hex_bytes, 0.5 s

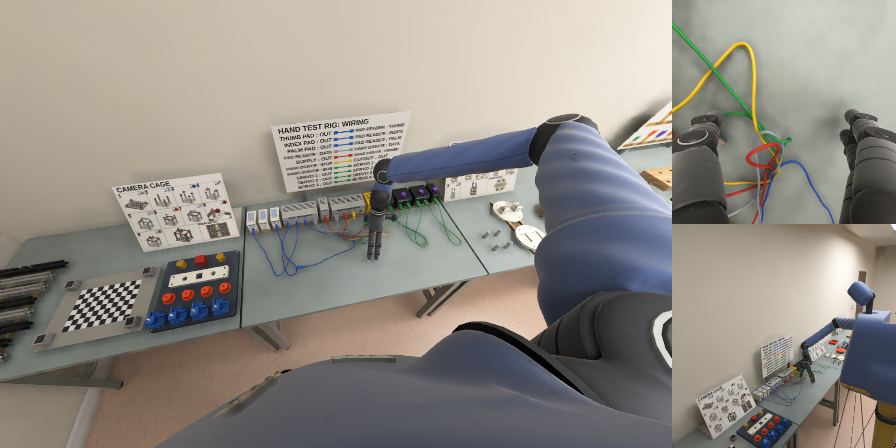R 162 852 572, 0 100 -7, -6 -7 -100, 152, tips 0 -92 177, 15 91 178, -15 91 178. Base. Head -12 52. Camera 883, 0 79 61, 100 0 0

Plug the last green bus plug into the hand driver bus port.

8197FA7E7800800800000800800800800800800800800800800800800800800
